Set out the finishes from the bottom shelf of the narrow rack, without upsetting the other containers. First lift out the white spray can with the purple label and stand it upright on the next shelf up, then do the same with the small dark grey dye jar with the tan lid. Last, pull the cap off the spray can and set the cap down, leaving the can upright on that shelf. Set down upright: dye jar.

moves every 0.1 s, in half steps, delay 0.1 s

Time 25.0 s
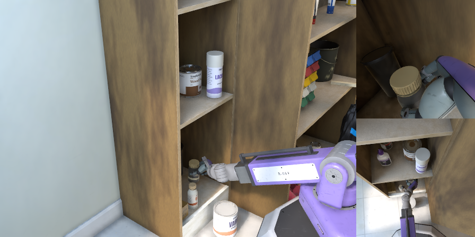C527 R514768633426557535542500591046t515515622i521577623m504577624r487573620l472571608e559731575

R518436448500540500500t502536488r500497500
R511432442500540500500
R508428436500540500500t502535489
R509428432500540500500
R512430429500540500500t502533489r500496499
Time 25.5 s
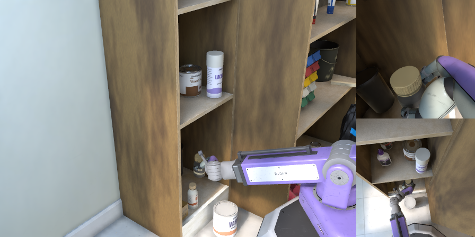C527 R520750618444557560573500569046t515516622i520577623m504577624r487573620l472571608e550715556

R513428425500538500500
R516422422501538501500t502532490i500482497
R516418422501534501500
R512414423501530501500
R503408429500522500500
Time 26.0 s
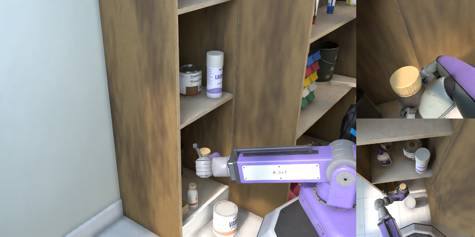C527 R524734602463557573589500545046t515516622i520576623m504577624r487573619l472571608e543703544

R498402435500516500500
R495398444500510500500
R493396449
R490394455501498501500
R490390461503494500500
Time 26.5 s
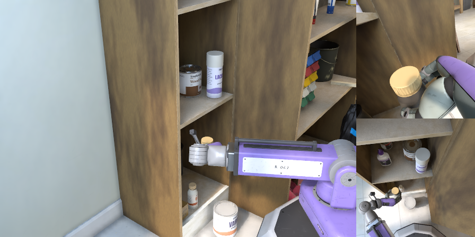C527 R525710586472558577594500534046t515515622i521576623m504577624r487573619l472571608e538684532

R492386468503492500500
R493386472503488500500
R495386479501486501500
R497382483501482501500
R497384492501480501500t502531490i500483497r501497500
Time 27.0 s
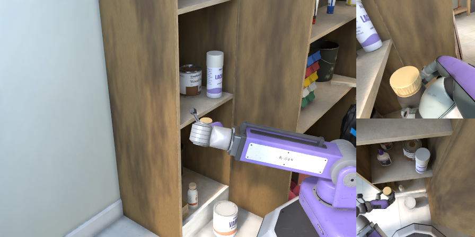C527 R523683578466558574591500541046t515515622i521576623m504577624r487573619l472571608e540663525

R496388499503478500500
R490404507503476500500
R482420519503472503500
R469440534501470501500t502533489i500482497r500496499
R455458545503468500500
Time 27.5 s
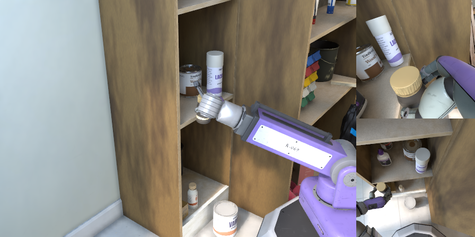C527 R520658578452558566581500558046t515516622i521576623m504577624r488573620l472571608e545643525

R441480557501466499500
R437496561501466501500
R442508558501470501500
R455516548501476501500
R473526532501486501500
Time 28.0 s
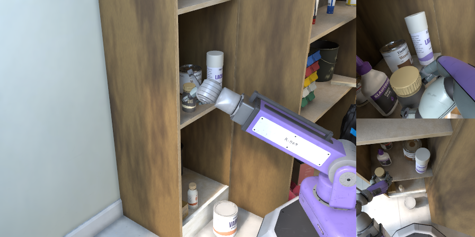C527 R506654590436558551563500578046t515516622i521576623m504577624r487573620l472571608e544639537

R486530517501492501500
R495526506
R499518501
hold
R501502501t501525493i499487498m500488497r500497499
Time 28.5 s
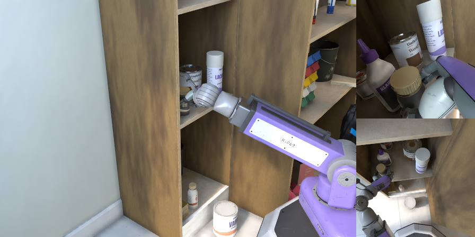C527 R502660594433557547557499582046t515516622i521576623m504577624r487573620l472571608e544645541

Rt500509499i500495500m500496500r500499500
Rt499500500i500501500m500501500r500501500
Rt499499500l500501500
Ri500501500m500501500r500501500l500502500
Rt499500500m500501500r500502500l500502500
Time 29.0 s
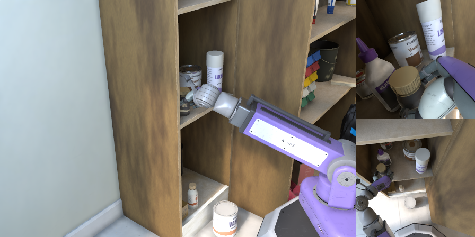C527 R502660594433557547557499582050t516513623i521578623m504579624r487574620l472571608e544645541

Rt499498499i500503500m500503500r500503500l500504500
Rt499494499i500506500m500506499r500508500l500509499
Rt500493499i500509500m500508499r500512500l500512498
Rt500493500i500510499m500509499r500513500l500514496
Rt500495500i500508499r500510500l500511497
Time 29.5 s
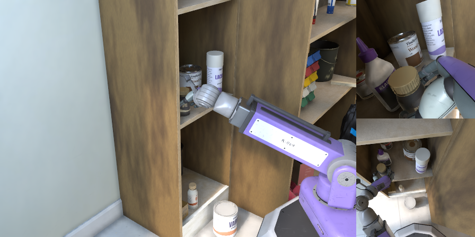C527 R502660594433557547557499582062t515508622i521585623m504585623r487582620l472580607e544645541

Rt500498500i500503499
Rl500503499
hold
hold
R507488496t500499500i500501500m500501500r500501500l500501500
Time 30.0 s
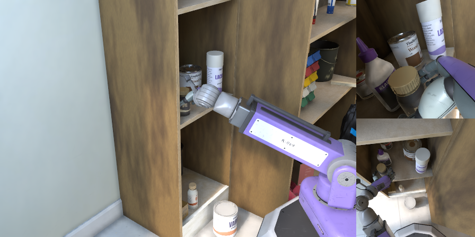C527 R502660594433557547557499582072t515504622i521591622m504591623r487591620l472591603e544645541

R515472490t500496500i500504499m500505500r500504500l500504498
R524456487500502503500t500495500i500504499m500505500r500505500
R528446485502504504500
R531446491503510506500
R531450499506516508500
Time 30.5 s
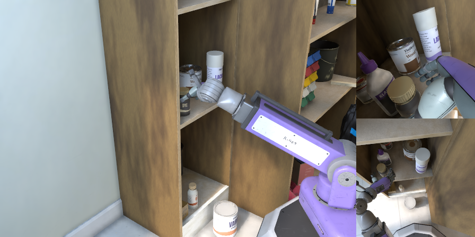C527 R506653592432556548558500582080t515500622i521595621m504595623r487596620l472595602e547639539

R533456509509522514500
R536464517510526515500
R539474528513530515500
R542482537515534514500
R545490542515534514500
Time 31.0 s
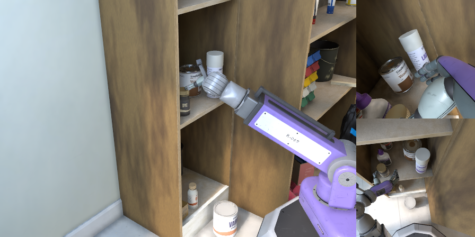C527 R516642596439544566574501567081t515499622i521595621m504596623r487596620l472595602e548635539

R544494544513534512500
R544500544514534511500
R544500544516534512500
R545502545516534512500
R545502545514534511500
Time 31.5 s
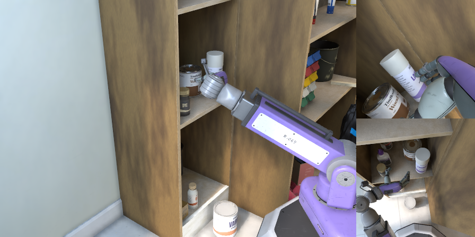C527 R528640608457528586590503544081t515499622i521595621m504596623r487596620l472595602e546640546

R541502544514532511500
R538502541513528509500
R530502539510524510500
R524502536507520507500
R511502535504512504500
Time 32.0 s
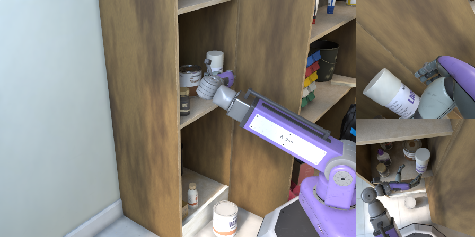C527 R537641619477516596597508522081t515499622i521595621m504596623r487596620l472595602e543644556

R504500534503506503500
R501498523
hold
hold
hold
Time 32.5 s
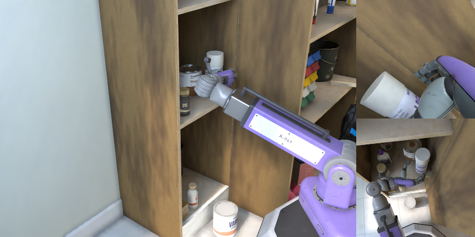C527 R539641624481514597598509518081t515499622i521595621m504596623r487596620l472595602e542644560

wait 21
R498500511
R497500524
R493500537
R493498546
R490498548
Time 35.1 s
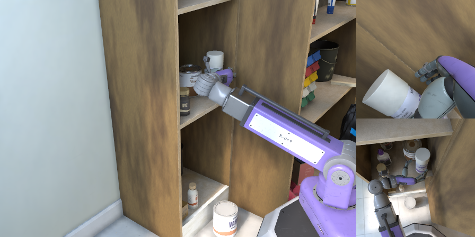C527 R538641629481514597598509518081t515499622i521595621m504596623r487596620l472595602e540644566

R493500546
R494500536
R497498524
R499498513
hold
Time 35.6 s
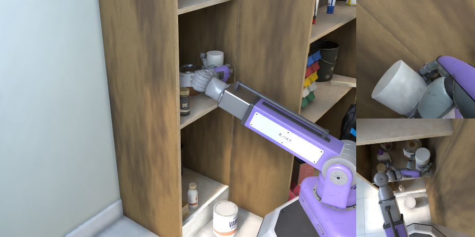C527 R536641638481514597598509518081t515499622i521595621m504596623r487596620l472595602e538644572

hold
R500498500t500503500i500485502m500496500r500498500l500497501
Rt500507500i500481502m500492500r500494500l500495502
Rt500510500i500481501m500490500r500491500l500492503
Rt500511500i500497500m500489500r500489500
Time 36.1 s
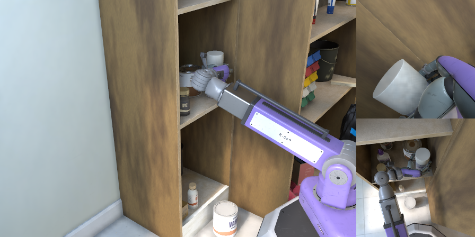C527 R536641639481514597598509518071t515502622i521584623m504592623r487594620l472592603e538644573

Rt501498500i500501500m500489500r500489500l500494502
Rm500489500r500490500l500493502
R500500500496500499500t501501500i500497500m500501500r500501500l500492502
R499500499491500497500t501523499i499489500m500500499r500500499
R500500500484500496500t503541493i499480498m500495498r501497499
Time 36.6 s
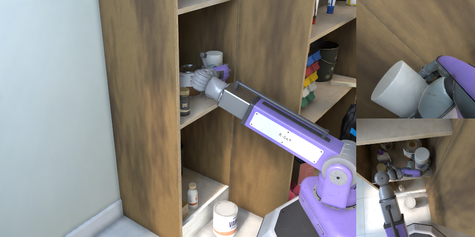C527 R536641639481516597598509518063t515503622i521581623m504581623r487583620l472580607e538643573

R500498500481500496500t503549487i499474496m500487497r501493499
R501498501479500496500t502546487
R500496500479502496500t501547484i500471494m500482496r500492500l500497501
R500498500483500498500
R501498499490500499500l501497500
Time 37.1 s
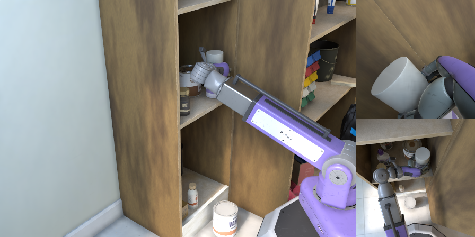C527 R536641639482530594598508517057t517508623i520580623m504582623r488583619l472580607e537637574

hold
Rt500547483l501496500
R500500500
Rt498538490i501478497m500486498r500494499l501495501
Rt499513499i500493500m500495500r500498500l500499500
